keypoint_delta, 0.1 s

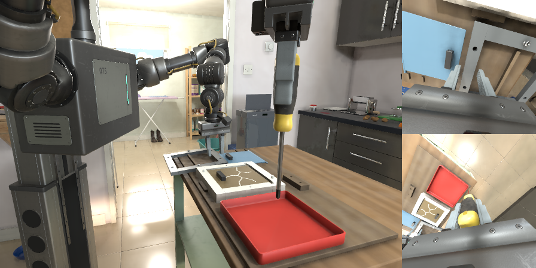R 111 20 314, 0 100 0, -38 0 -92, 32. L 55 271 847, 7 100 3, -96 7 -28, 39. Base. Camera 1216, 0 23 97, 100 0 0

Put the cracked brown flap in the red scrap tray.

R500500500487499470511499530 L499466498502500495502500495 B500500500
